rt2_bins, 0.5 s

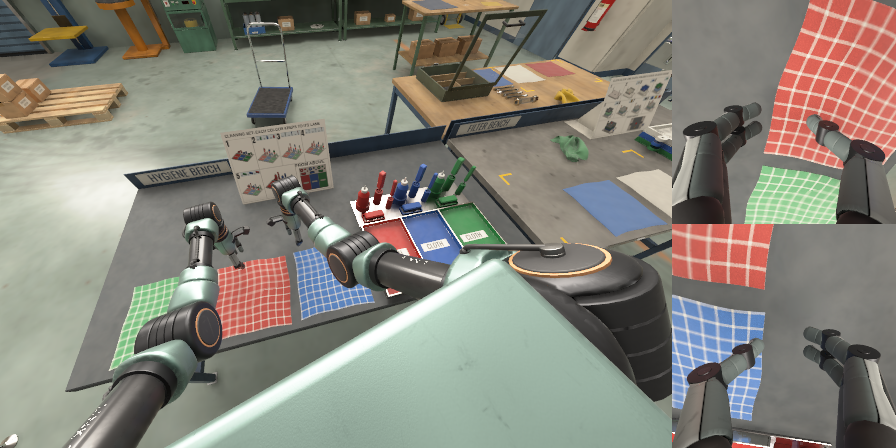R 599 -108 58, -4 6 -100, 100 0 -4, 44, tips 0 -31 146, 12 29 147, -12 30 146. L 602 98 62, -4 -5 -100, -100 0 4, 50, tips 0 34 145, 12 -33 146, -12 -33 146. Base. Head -27 54. Camera 126 -41 771, 52 -26 -81, -45 -89 0

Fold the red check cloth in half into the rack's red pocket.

0 127 129 129 128 128 128 167 128 128 128 128 128 128 128 128 128 127 129 128 128 128 128 155 128 128 128 128 128 128 128 128 128 82 218 105 128 128
